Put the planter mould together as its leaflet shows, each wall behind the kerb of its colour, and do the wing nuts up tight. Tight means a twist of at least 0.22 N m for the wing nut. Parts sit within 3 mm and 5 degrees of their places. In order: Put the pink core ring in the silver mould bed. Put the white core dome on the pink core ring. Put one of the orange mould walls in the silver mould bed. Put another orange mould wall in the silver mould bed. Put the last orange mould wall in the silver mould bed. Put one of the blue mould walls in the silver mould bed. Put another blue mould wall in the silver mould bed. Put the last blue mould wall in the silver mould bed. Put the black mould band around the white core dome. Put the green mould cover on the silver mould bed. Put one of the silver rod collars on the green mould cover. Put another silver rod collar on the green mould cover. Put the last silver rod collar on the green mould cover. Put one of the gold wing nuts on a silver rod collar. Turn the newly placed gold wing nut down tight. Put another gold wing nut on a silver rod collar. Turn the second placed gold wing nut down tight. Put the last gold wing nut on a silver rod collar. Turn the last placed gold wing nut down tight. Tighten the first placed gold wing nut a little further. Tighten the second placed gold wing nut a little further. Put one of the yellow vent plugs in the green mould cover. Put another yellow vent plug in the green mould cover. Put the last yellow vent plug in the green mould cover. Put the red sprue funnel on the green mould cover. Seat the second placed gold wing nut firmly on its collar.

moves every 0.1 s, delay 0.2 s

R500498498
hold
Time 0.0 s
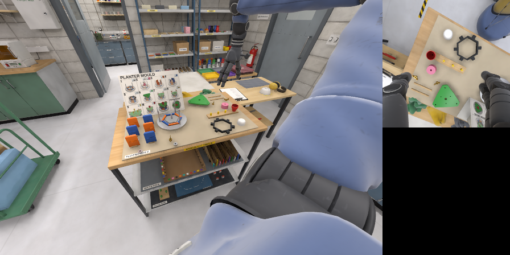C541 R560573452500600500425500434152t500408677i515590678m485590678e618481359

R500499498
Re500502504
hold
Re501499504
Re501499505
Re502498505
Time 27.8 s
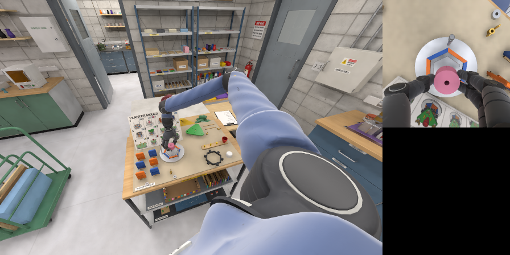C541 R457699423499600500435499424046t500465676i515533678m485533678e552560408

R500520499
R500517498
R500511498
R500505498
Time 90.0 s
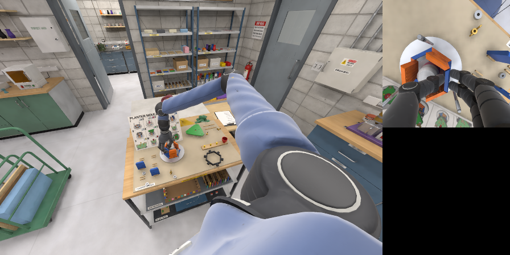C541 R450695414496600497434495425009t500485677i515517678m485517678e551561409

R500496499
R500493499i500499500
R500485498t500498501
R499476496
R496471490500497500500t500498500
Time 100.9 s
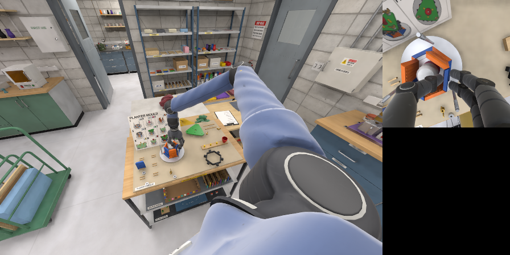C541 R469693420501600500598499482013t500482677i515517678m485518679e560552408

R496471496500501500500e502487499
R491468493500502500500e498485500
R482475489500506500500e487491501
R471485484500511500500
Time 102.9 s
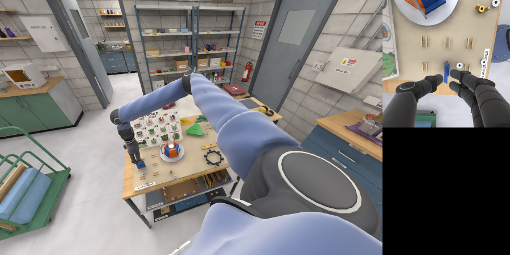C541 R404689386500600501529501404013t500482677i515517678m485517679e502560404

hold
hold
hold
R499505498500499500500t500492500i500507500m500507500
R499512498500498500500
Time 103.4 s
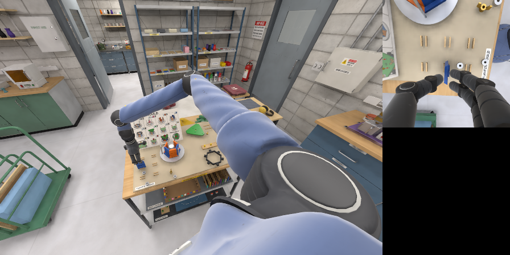C541 R404690386499600501529501404013t500482677i515517678m485518679e502561404

R500513498i500506500
R500510499
R500508499
R500507498
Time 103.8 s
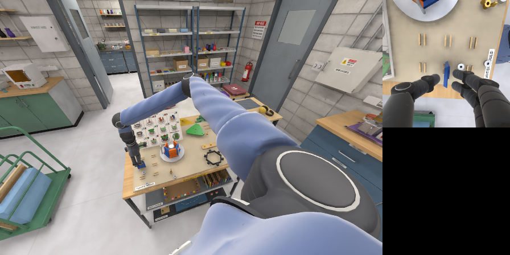C541 R404696386500600501531501405028t500474677i515524678m485524679e501564403

R500504498m500500499
hold
hold
hold
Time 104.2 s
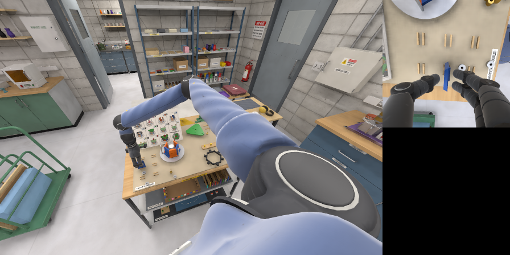C541 R404698386499600501531501405028t500474677i515524678m485524678e501566403

Rt500505500i500495500m500496500
hold
Rt500505500i500495500m500496500
Rt500505500i500495500m500496500
Rt500505500i500495500m500496500
Rt500505500i500495500m500496500
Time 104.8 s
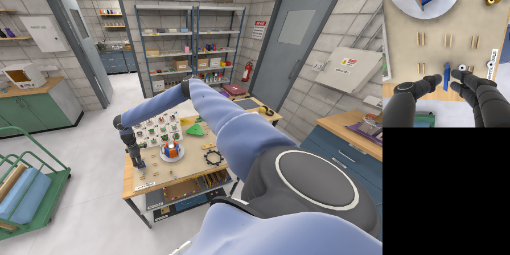C541 R404698386499600501531501405016t500480677i515519678m485520678e501566403

Rt500505500i500495500m500496500
Rt500505500i500495500m500496500
Rt500500499i500499500m500496501
Rt500503499i500497499m500499500
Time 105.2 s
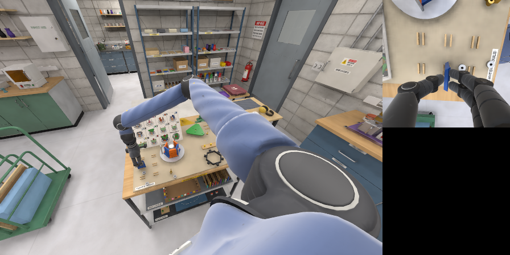C541 R404697386499600501531501405007t500485677i515514679m485515678e501566403

Rt500509497i500493497m500496498
Rt500514494i500490496m500493496
Rt500515493i500488495m500490495
Rt500514494
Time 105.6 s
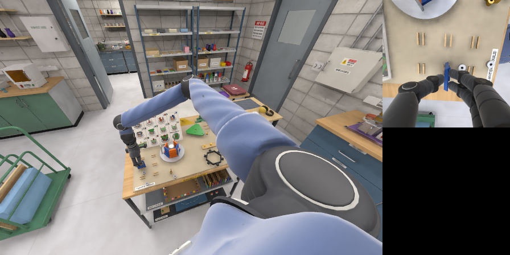C541 R404698386499600501531501405005t500486677i515514679m485515678e501566403

hold
Ri500488495
hold
R500493499
R500484499
R500480498
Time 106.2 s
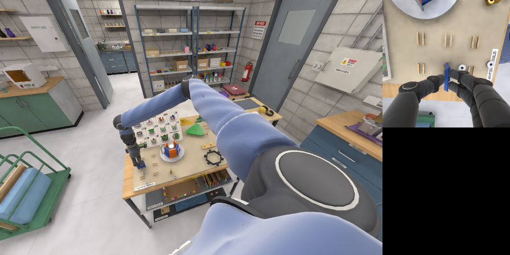C541 R404697386499600501531501405005t500487676i515513678m485514677e501565403

R500482498
R500488499
hold
hold
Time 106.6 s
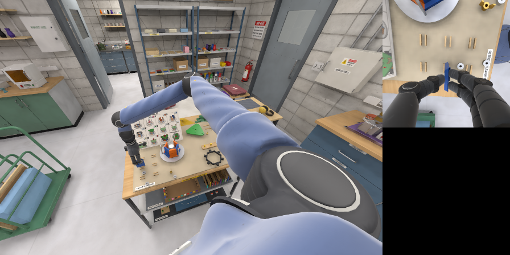C541 R404690386499600501531501405005t500487676i515513678m485514677e502562404

hold
R500498498
R500491498
R500479498e503489501
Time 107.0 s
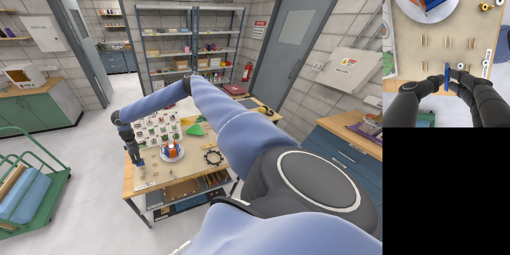C541 R404690386499600501531501405005t500487676i515513678m485514677e502562404

R500466499
R500456499
R502453500500502500500e506468501
R505457504500505500500e506461500
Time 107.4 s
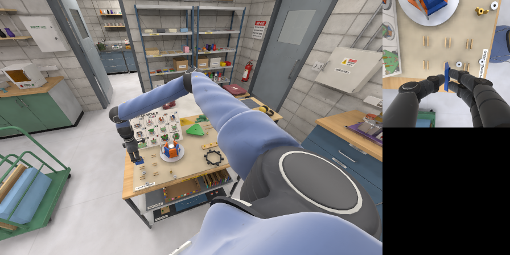C541 R404677386499600501531501405005t500487676i515513678m485514677e505554405

R512466511499515499500e513465501
R521479519499529499500e519475502
R526489523500539500500e528492505
R526494523500544501500e531503506
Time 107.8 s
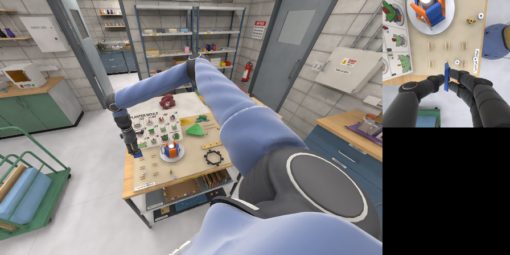C541 R408664390499600501514501401005t500487676i515513678m485514677e511539406

R525498522499546500500
R523498520499547500500e522501503
R521498518500547500500e521495502
R520497517500546500500e521501502
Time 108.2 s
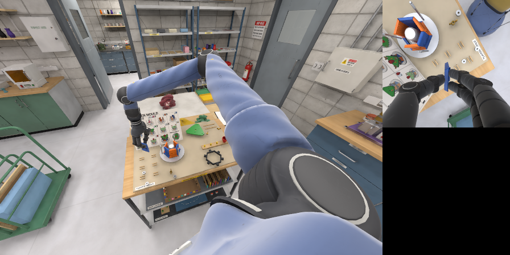C541 R419662400499600500449499414005t500487676i515513678m485514677e523539407

R520498517500546500500e523510503
R520497518500547501500e525513503
R521498518500547501500e521505501
R521499518500547500500e517496500
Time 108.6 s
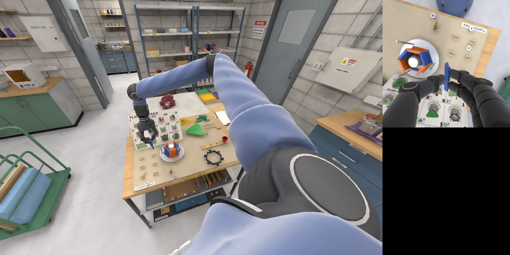C541 R428662409498600501405499468005t500487676i515513678m485514677e534541409

R521497518500546500500e518499500
R521496518500546501500e525507501
R523498519499547501500e527511501
R525498522499547501500e526511500
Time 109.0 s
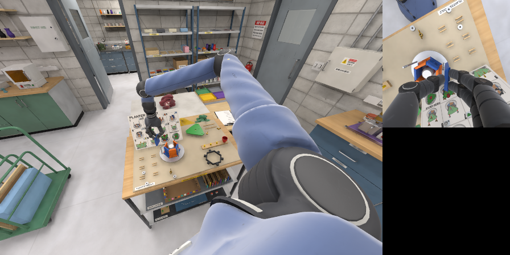C541 R438661418498600502407498538005t500487676i515513678m485514677e543541408

R527501524500544501500e525512499
R527505523500540501500e524511498
R522511519500530500500
R514517512500514500500
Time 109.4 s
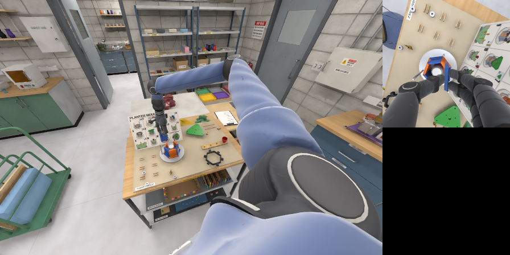C541 R449662428497600502453497588005t500487676i515513678m485514677e554546408

R506517505500504500500
R503515500
R500508499
R500503498
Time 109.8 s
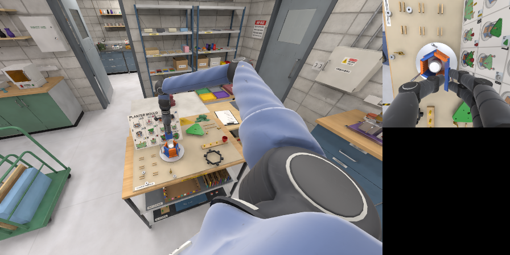C541 R454669433497600501472498596005t500487676i515513678m485514677e556549408

hold
hold
hold
hold
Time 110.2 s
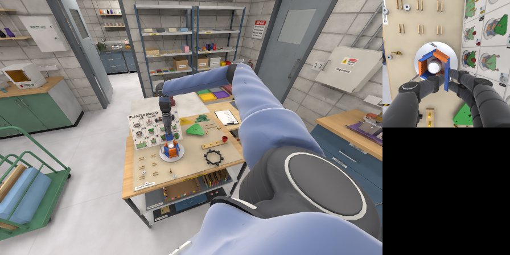C541 R454671433497600502471498596005t500487676i515513678m485514677e556550408

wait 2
R498505500
R497513501501500499500
R498522501
R499528499
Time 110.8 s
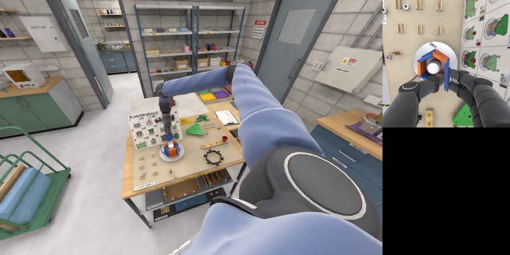C541 R453675434498600502471497596005t500487676i515513678m485514677e554551408

R501529498e494517501
R501525497e495512500
R501519497
R500513496
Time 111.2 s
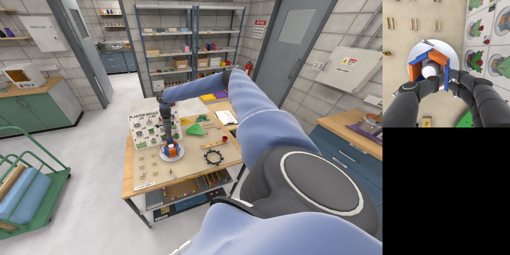C541 R453686434498600502471498596005t500487676i515513678m485514677e551557408

R500510497
R500508498
R500504499
hold
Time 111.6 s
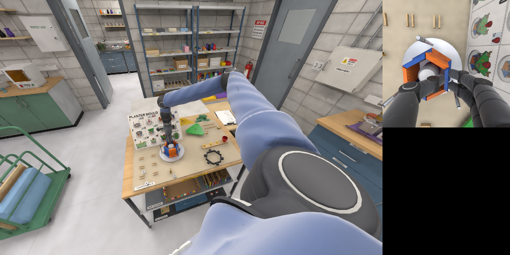C541 R453692433498600502471497596005t500487676i515513678m485514677e550560409

hold
R500498498t500510496i500490496m500492497
Rt500503499i500497499m500497499
Rt500499500i500501500m500501500
Rt500498500i500502500m500502500
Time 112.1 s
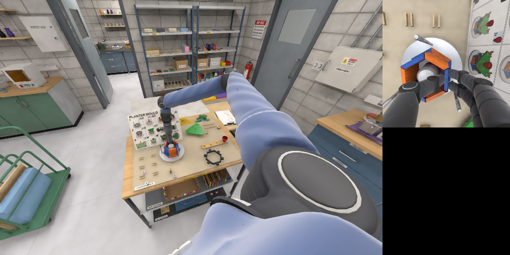C541 R453692433498600502471497596007t500486677i515514679m485515678e551560409

R500498498t500497500i500503500m500503500
R500497498
R500496499
R500494499t500499500m500499500
R500491498t500499500m500499500
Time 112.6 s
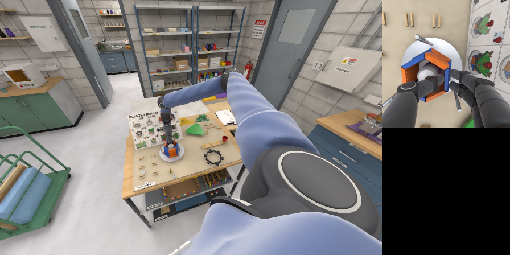C541 R453692433498600502471497596012t500483677i515517679m485518678e551560408

R500488498
R500487499t500499500
R500488498
R500493498
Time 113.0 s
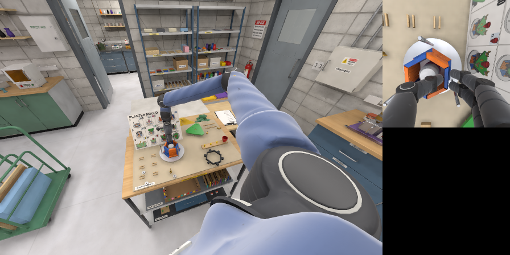C541 R453688434498600502471497596013t500482677i515517679m485517678e552558408

hold
hold
R500486498t500496500i500504500m500504501e500493500
R501473498t500488500i500512500m500512501e504487501
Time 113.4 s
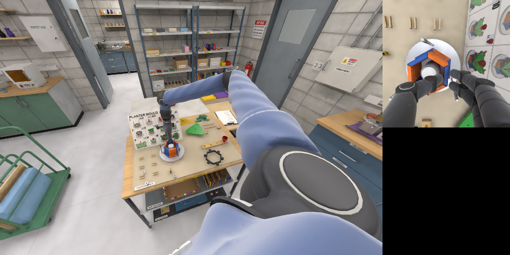C541 R453686433498600502471497596013t500481677i515517679m485517678e552557408

R505468497t500480500i500520500m500520500e511487500
R512471494t500476500i500525500m500525500e515490498
R524482491500498500500t500474500i500525500m500525500e524493497
R534494489499497500500t500474499i500527499m500527499
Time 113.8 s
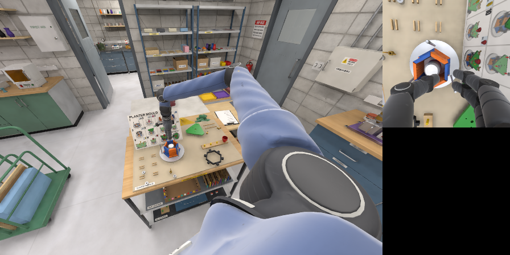C541 R455676433498600503471497596043t500466677i515532679m485532678e558551408

R544503486499495499500t500476499i500527499m500528499
R551509483500493499500t500475499i500524499m500524499
R554509483500492500500t500480500i500522499m500521499
R555509482499492499500t500487500i500514500m500513500
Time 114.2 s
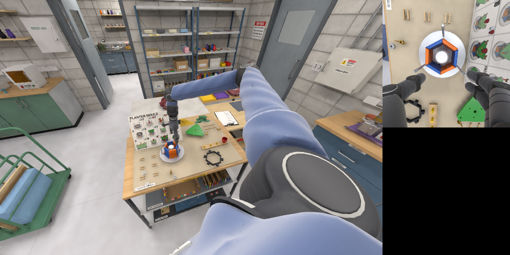C541 R474678427498600503464497593116t500430677i515569678m485569678e575554404

R555509481499491499500t500493500i500507500e548504483
R555510481499491499500t500496500e549503480
R556510482499491499500e549505478
R556509482499491499500t500501500e548506475
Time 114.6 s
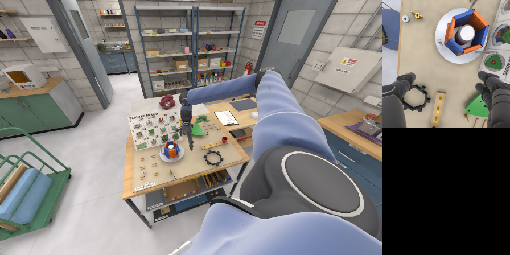C541 R495681421498600502453498588143t500416677i515583678m485582678e597555396

R555510482500491499500t500501500
R555511482500492499500
R553511483499493499500
R548512484499494499500
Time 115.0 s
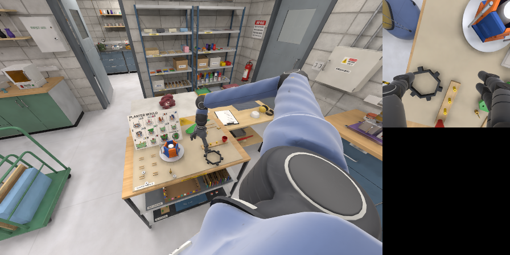C541 R520685414499600502441498581144t500416677i515583678m485582678e619557384

R537519487
R525525491500498500500
R513527495
R505524497
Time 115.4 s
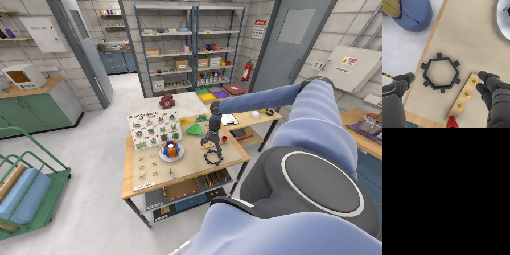C541 R539695408499600500435499576144t500416677i515583678m485582678e630559376

R501518498
R500512498
R500504498
R500500498
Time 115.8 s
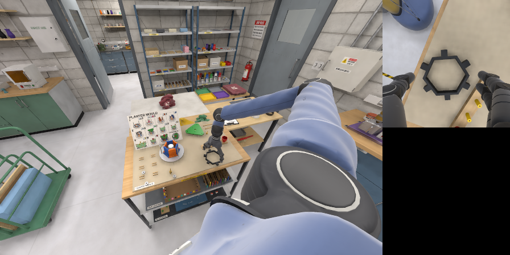C541 R541704408500600500435499576144t500416677i515583678m485582678e628560377

hold
hold
hold
R501505499
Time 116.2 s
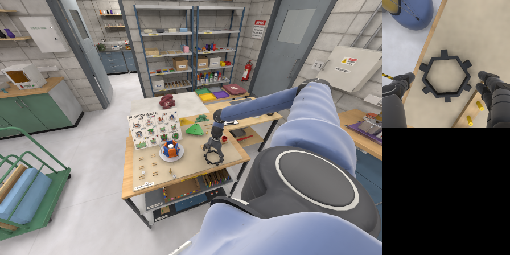C541 R541704408499600501435499576144t500416677i515583678m485582678e628561377

R502511499
R502513498e493500506
R501512499e493501505
R500509499e495501504
